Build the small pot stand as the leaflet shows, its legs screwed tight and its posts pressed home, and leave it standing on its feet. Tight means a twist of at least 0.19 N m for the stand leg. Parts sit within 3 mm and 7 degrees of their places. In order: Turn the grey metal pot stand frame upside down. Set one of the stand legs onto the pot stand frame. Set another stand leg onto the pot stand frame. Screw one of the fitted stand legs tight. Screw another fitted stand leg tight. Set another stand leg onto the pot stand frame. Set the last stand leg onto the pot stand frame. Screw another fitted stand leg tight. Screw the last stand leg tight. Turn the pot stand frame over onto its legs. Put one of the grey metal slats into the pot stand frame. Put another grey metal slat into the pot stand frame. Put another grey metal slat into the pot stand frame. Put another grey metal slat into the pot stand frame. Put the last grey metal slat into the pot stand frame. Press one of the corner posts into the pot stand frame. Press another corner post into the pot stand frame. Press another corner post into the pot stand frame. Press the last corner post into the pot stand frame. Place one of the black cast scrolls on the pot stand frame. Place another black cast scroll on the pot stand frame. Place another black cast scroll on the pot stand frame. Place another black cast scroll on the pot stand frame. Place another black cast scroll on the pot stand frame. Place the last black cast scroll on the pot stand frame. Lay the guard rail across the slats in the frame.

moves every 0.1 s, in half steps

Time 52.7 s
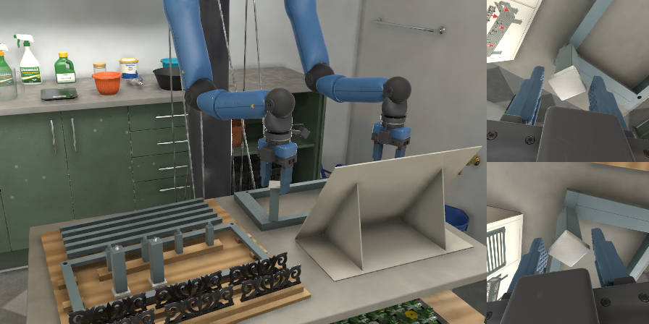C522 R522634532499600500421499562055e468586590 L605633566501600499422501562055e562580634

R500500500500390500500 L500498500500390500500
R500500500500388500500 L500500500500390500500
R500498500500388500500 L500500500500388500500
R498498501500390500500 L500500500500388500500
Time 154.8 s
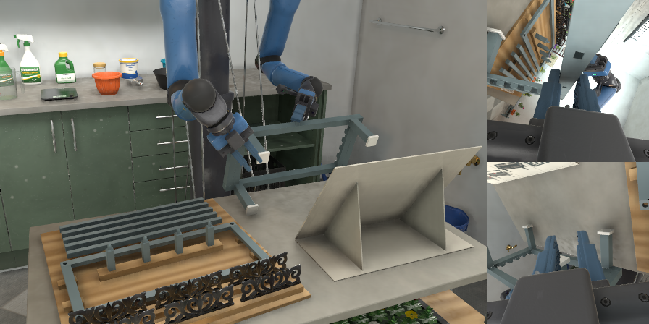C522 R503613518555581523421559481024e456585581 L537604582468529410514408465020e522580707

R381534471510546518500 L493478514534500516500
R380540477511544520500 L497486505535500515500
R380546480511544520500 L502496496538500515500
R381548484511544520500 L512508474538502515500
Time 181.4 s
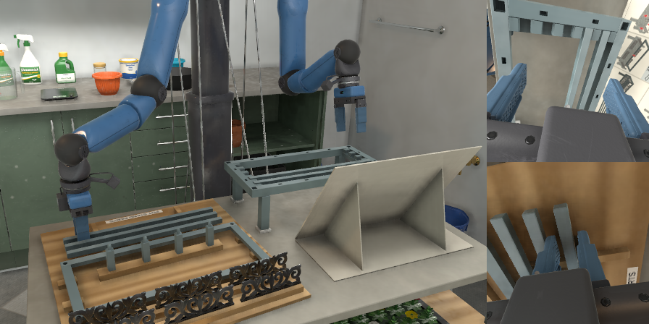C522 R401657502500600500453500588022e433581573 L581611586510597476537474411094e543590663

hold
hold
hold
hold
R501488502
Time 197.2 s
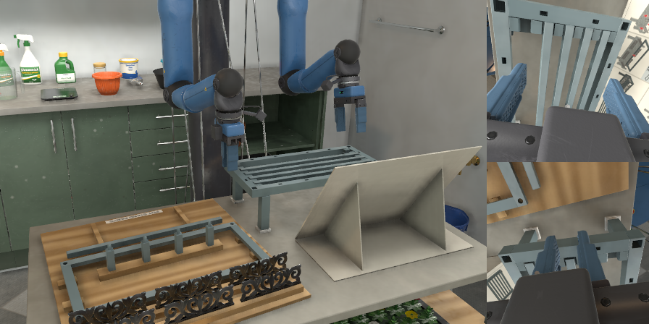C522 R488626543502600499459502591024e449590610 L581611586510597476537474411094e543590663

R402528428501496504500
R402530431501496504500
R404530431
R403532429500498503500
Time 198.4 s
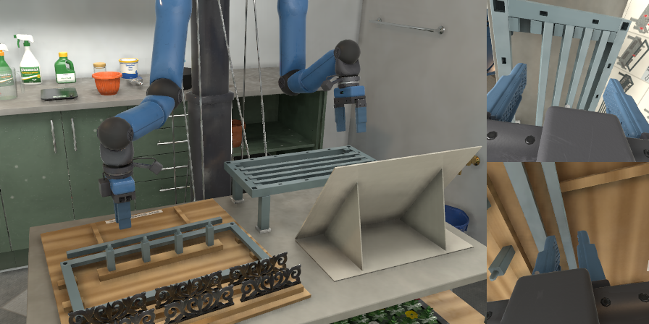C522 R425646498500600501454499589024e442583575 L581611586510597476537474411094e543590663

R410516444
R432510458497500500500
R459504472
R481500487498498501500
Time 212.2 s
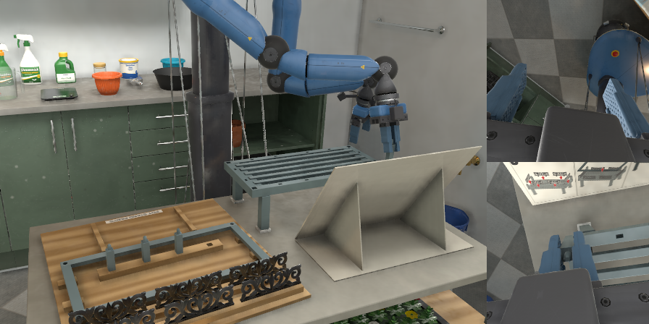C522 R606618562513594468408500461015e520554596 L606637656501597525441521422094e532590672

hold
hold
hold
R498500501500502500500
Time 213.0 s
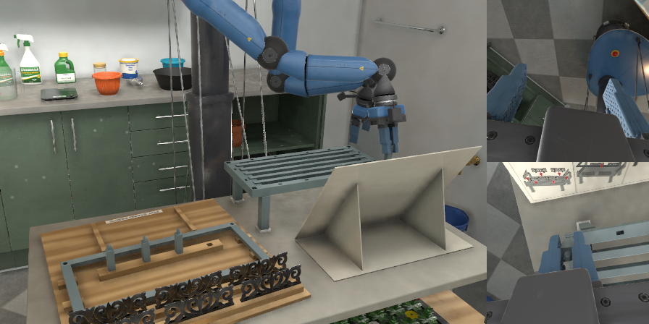C522 R605619564513594468408500462015e520555597 L606637656501597525441521422094e532590672

R498502504
R500504503
R501504502
R500504500
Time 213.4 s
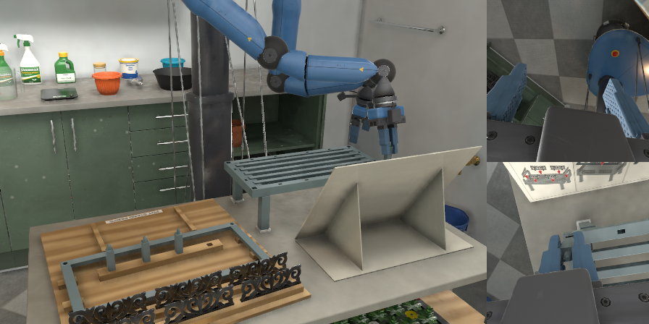C522 R605620564513594468408499462015e520555598 L606637656501597525441521422094e532590672

R500506500
R498510501
R498510501
R498512501
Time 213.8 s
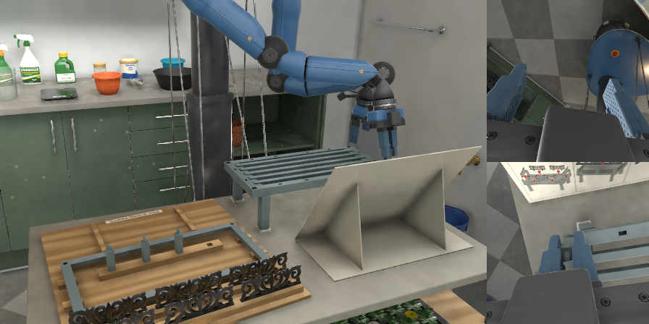C522 R605622564513594467408499462015e520555598 L606637656501597525441521422094e532590672

R500510503
R500508503
R498508501
R497508503
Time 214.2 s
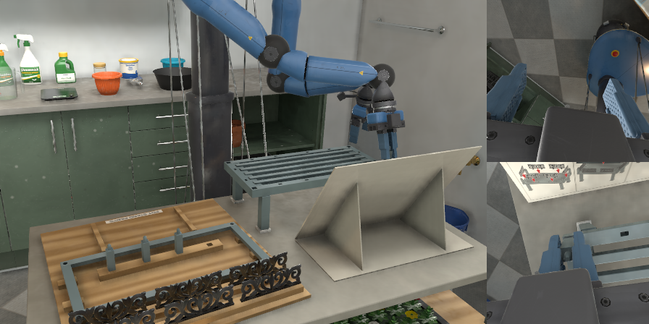C522 R605623564513594468408500462015e520554597 L606637656501597525441521422094e532590672

hold
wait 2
R500500500500500500500
hold
hold
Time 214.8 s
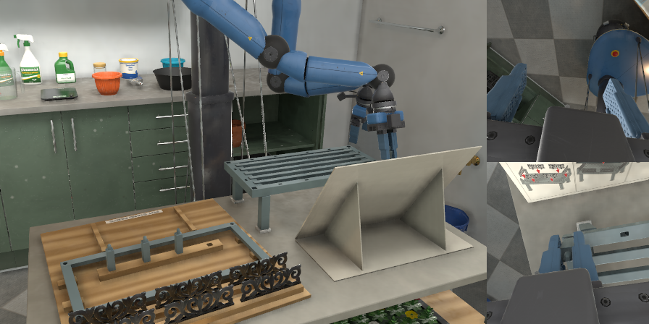C522 R605623564513594468408500462015e520554597 L606637656501597525441521422094e532590672

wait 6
R500504503500500500521
R498506504
hold
hold
R500502503
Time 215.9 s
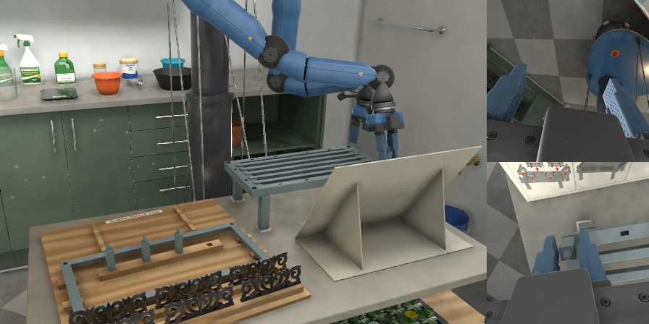C522 R605624564513594468408499462033e520555598 L606637656501597525441521422094e532590672

R500492503
R497478505
R494466508
R493458514
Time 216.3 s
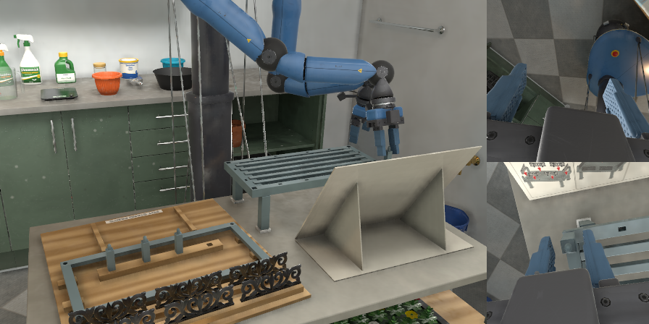C522 R605620566513594468408500462036e518557598 L606637656501597525441521422094e532590672

R491458515
R484464506501498502500
R469472494501494504500
R445472478502490506500
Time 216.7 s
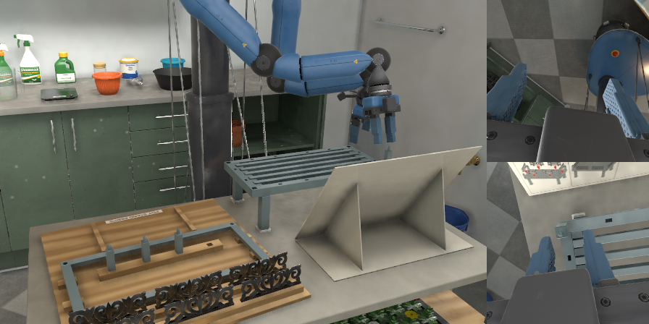C522 R600612567513594468409499460036e514562599 L606637656501597525441521422094e532590672

R423472463502486506500
R409476446502488506500
R402482431502492506500
R399490428
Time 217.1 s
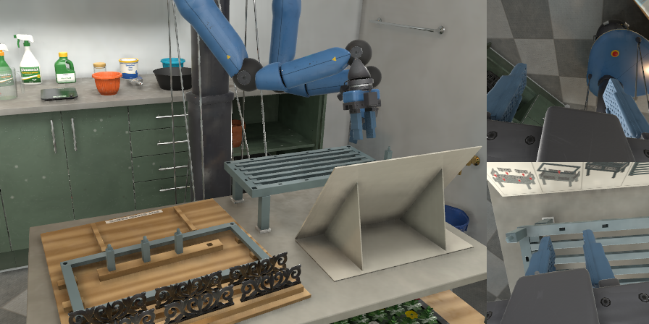C522 R581606555512595471413496452036e501572595 L606637656501597525441521422094e532590672

R398498429501498502500
R399502428
R400506429
R396508430498504501500
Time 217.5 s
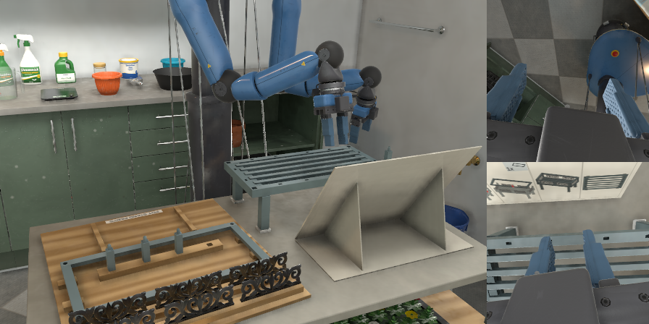C522 R559606540512595472413497451036e486580591 L606637656501597525441521422094e532590672

R393508430
R393512433500504500500
R393516436499506498500
R394518440499506498500
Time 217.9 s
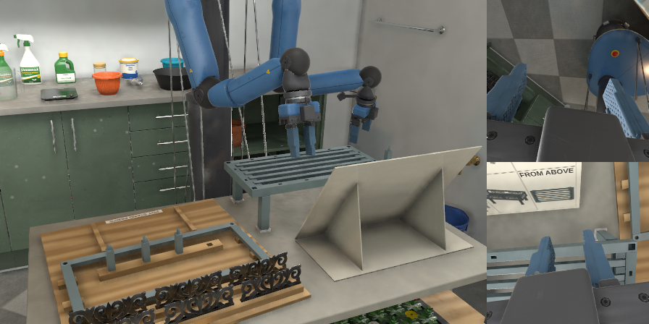C522 R535609525512595472411497454036e473585590 L606637656501597525441521422094e532590672

R393518443497506500500
R392520447497506500500
R388522452497504500500
R388528455497504500500
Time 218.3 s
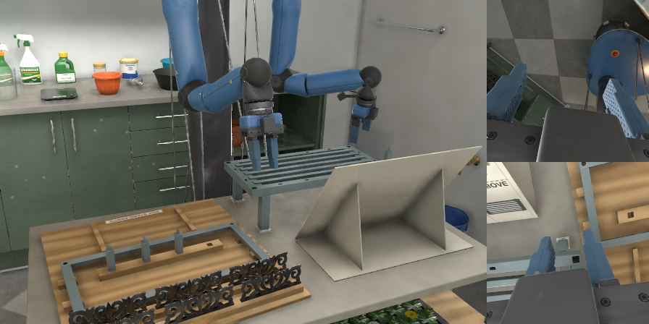C522 R511613513512595470410498457036e462587592 L606637656501597525441521422094e532590672

R386534456497504500500
R388536458496504498500
R390540458
R395548457497500500500
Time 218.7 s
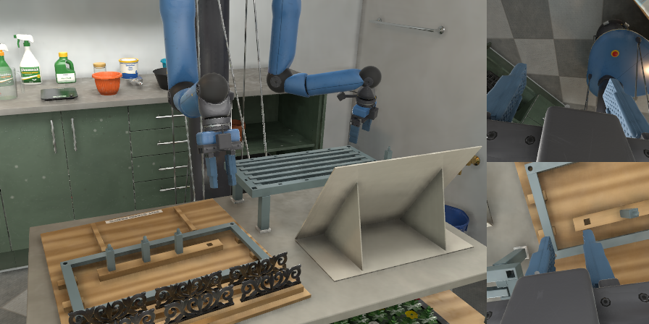C522 R486622503513594468409498459036e454589595 L606637656501597525441521422094e532590672

R400556458496498498500
R412564459497494497500
R426566460499492498500
R448550468499494498500
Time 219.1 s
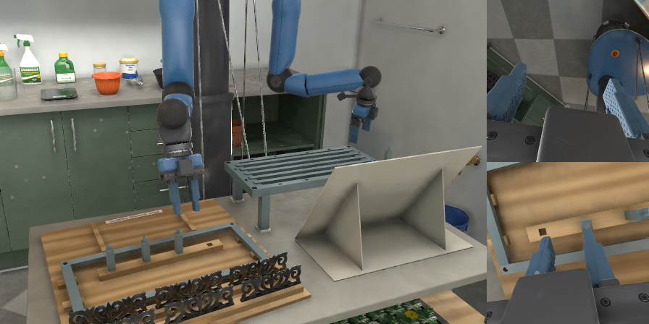C522 R468634495516593467410500456036e450588592 L606637656501597525441521422094e532590672

R469532481499496498500
R487514490
R497504497
hold
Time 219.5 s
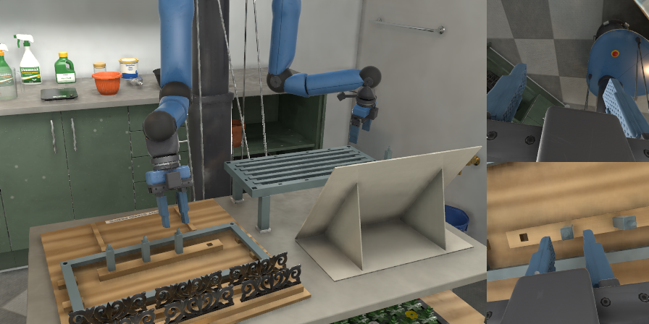C522 R461640491518593467411500454036e450588590 L606637656501597525441521422094e532590672

hold
R502510499
R505524496498498501500
R508534491
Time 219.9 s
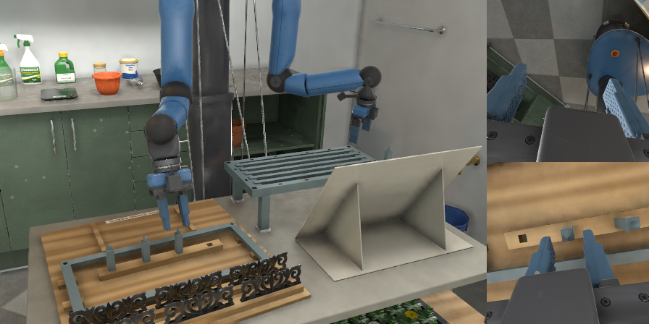C522 R462642491517593467412500453036e450588590 L606637656501597525441521422094e532590672

R508540488500500500464
R507534489
R505522493
hold
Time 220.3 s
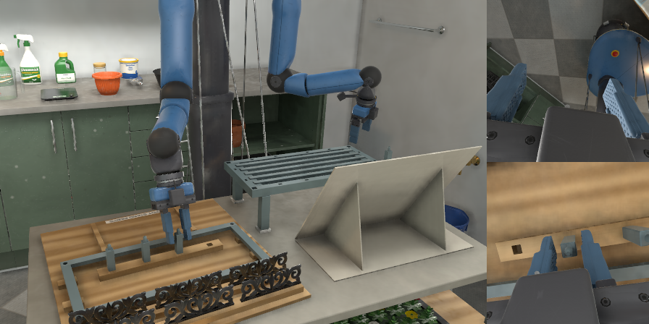C522 R463650488517593467412500453025e450587587 L606637656501597525441521422094e532590672

R500502500
hold
hold
hold
hold
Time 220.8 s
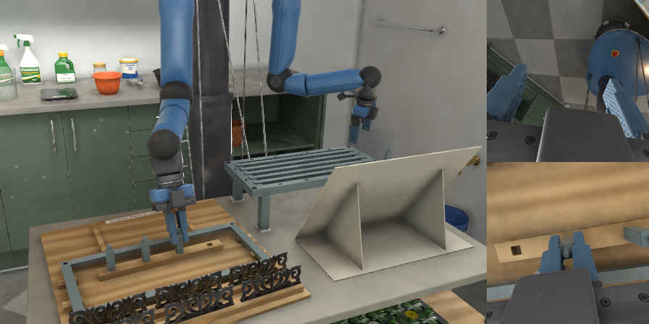C522 R463650488517593467412500453015e450587587 L606637656501597525441521422094e532590672

R500490500
R501476502
R510458510497498500500
R524444519497494500500
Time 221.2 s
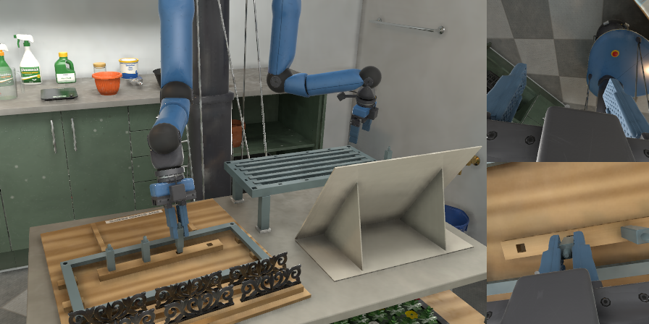C522 R464645489517592466412499453015e450588589 L606637656501597525441521422094e532590672

R544434534496488498500
R563430552494482499500
R575432563494480499500
R584438568496476498500
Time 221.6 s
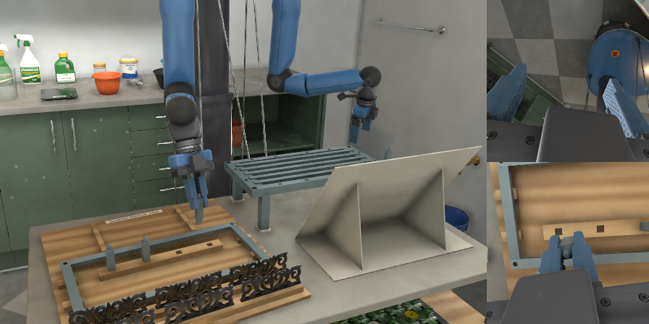C522 R477630500522591464418497443015e451589598 L606637656501597525441521422094e532590672

R588444573497474500500
R589450574498472501500
R593458576500470500500
R598464578500468500500
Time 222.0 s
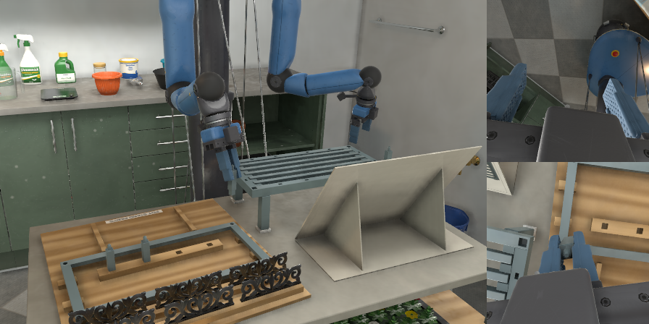C522 R497619516528590468432495427015e451590605 L606637656501597525441521422094e532590672

R596470582500466500500
R593474582503466500500
R591482586503464500500
R594488589503464500500
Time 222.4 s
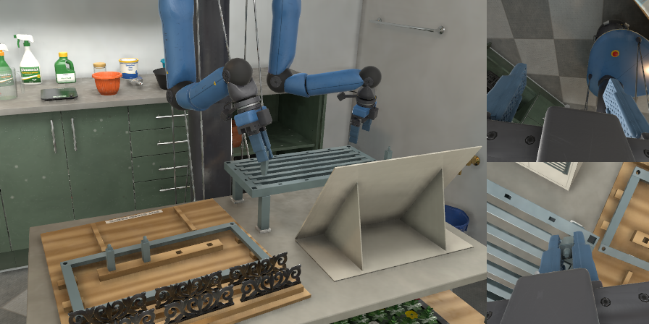C522 R517613534534591476453495412015e452590607 L606637656501597525441521422094e532590672

R594492589504464502500
R595494587503462503500
R592498587503464503500
R592502590504464502500
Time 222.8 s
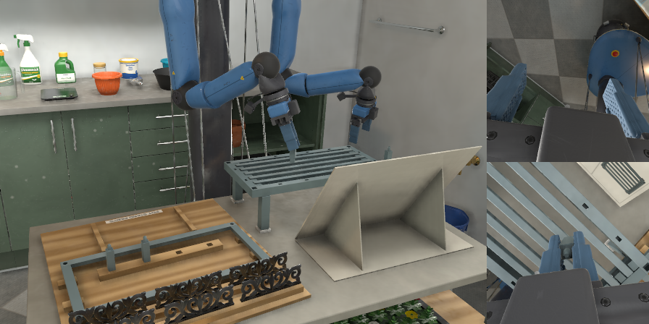C522 R538612554537592487478495403015e457590605 L606637656501597525441521422094e532590672

R592504593504464502500
R590502594503466500500
R589506595503468500500
R587510597503468500500
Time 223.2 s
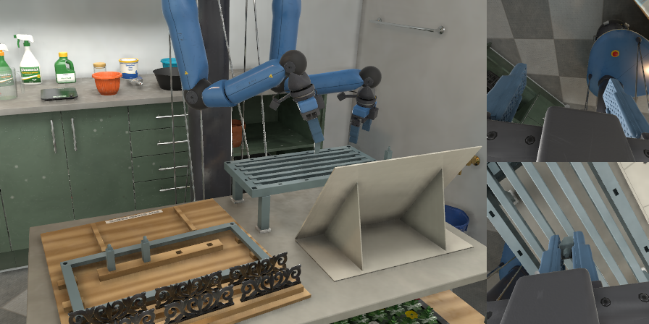C522 R557613574537593498504497400015e467588604 L606637656501597525441521422094e532590672

R587510597503468500500
R586508598503470500500
R584504596504472499500
R585502594504474499500
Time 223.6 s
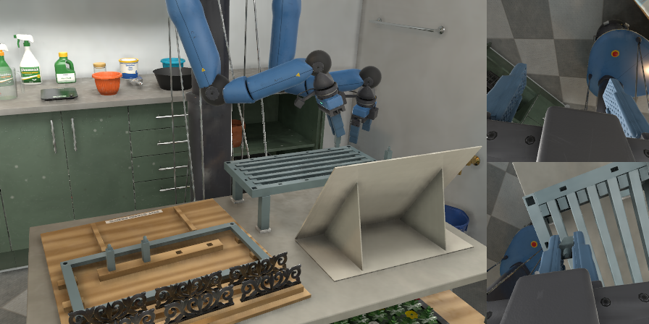C522 R576615596536593508526499403015e480585605 L606637656501597525441521422094e532590672

R572506581502478499500
R553512565502484499500
R532514539503490497500
R514512517
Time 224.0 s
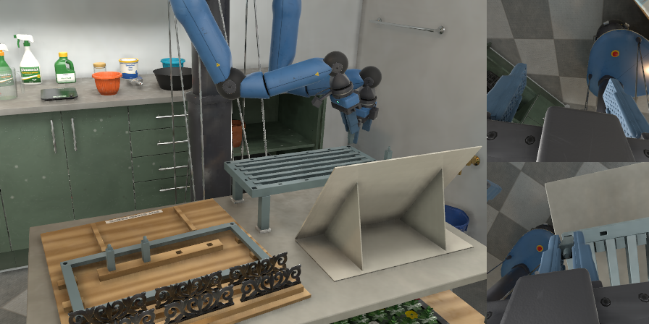C522 R588618610535593514538500407015e490581607 L606637656501597525441521422094e532590672

R504506505500498500500
hold
hold
hold
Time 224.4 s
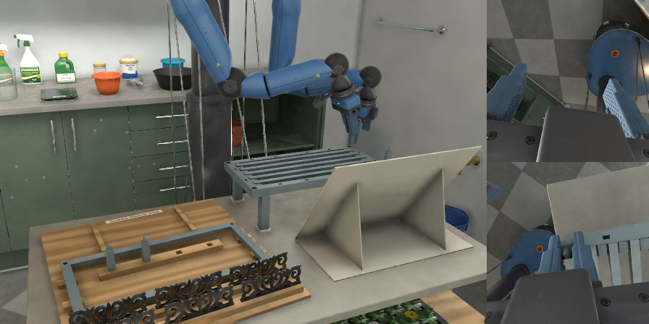C522 R588618610535593514539500408015e490580608 L606637656501597525441521422094e532590672

R500500500
R496502498502500499500
R492502496
R492504496500500497500
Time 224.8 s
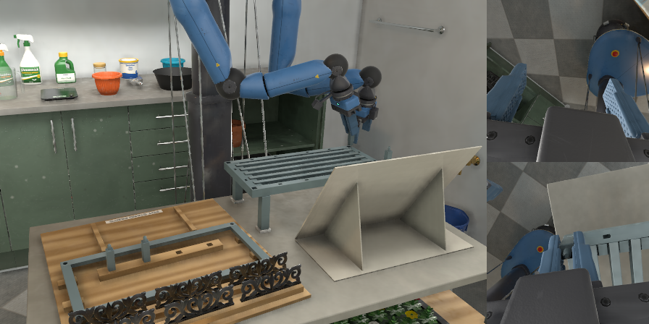C522 R588619610535592515539500408015e489581607 L606637656501597525441521422094e532590672

R493506498
hold
R498504501
R500506500
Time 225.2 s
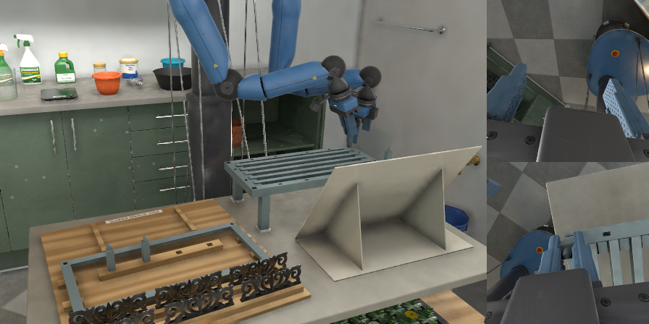C522 R587620609536592515539500408015e488582607 L606637656501597525441521422094e532590672

R500508500
R499508498
R499508498
R499508498
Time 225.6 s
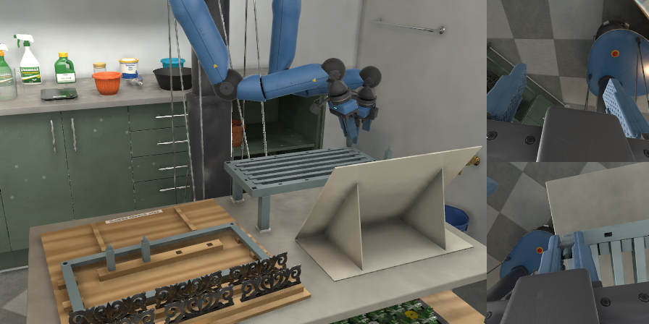C522 R587622609536592515539500408015e487582607 L606637656501597525441521422094e532590672

R499510498
R499510498
R499508498
R499508498
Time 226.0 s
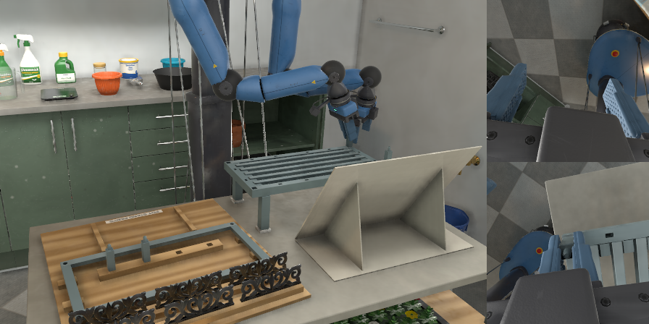C522 R587623610536592515539500408015e487582607 L606637656501597525441521422094e532590672

R499510498
hold
hold
R499500498
hold
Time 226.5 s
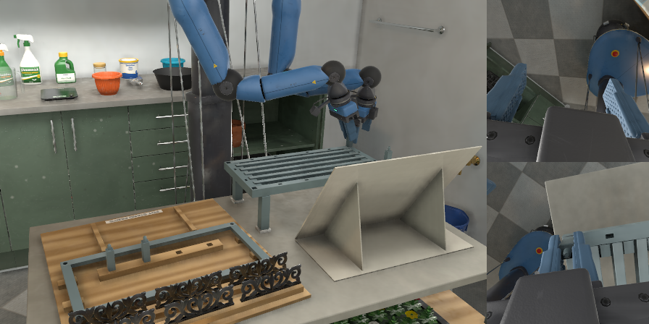C522 R587623610536592515539500408015e487582607 L606637656501597525441521422094e532590672

hold
hold
hold
R499498498
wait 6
R499504498500500500521
R497508497
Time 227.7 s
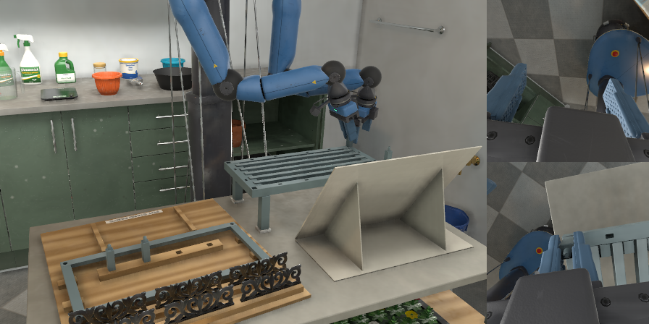C522 R587623610536592515539500408015e487582607 L606637656501597525441521422094e532590672

hold
hold
R500498500
R498492501
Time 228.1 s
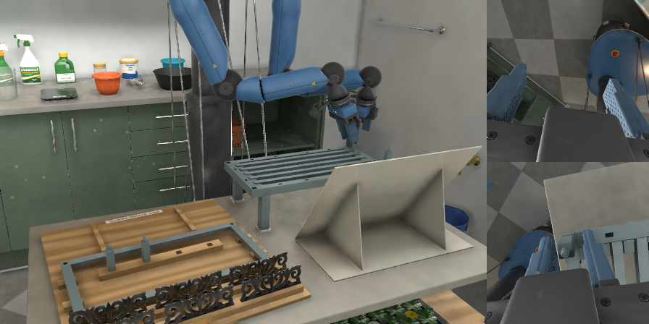C522 R587624609536592515539500408036e487582607 L606637656501597525441521422094e532590672

R493480501
R487468497
R482462491500502500500
R476462483
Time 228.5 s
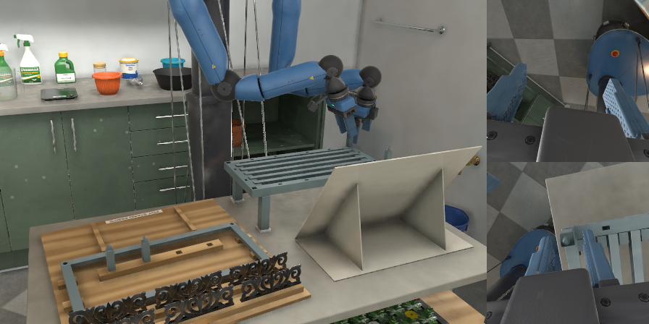C522 R584618608536592515538500408036e486582607 L606637656501597525441521422094e532590672

R461478468500506503500
R447498451499512506500
R430514433499516506500
R415522422501520507500
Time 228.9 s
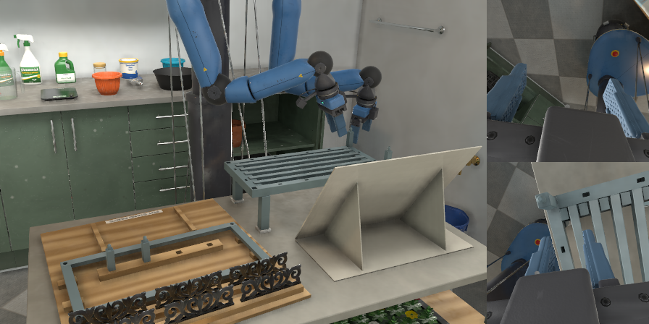C522 R573617598535593512531500405036e477586605 L606637656501597525441521422094e532590672

R410520416501524507500
R409514414499526506500
R407512416499526506500
R409512417501526507500
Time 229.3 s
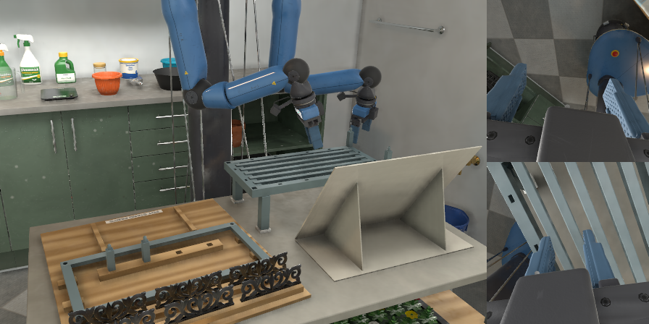C522 R552620579532594506512502401036e463589605 L606637656501597525441521422094e532590672

R410510416499528506500
R412506415499530506500
R415504415499532506500
R415504415501534504500
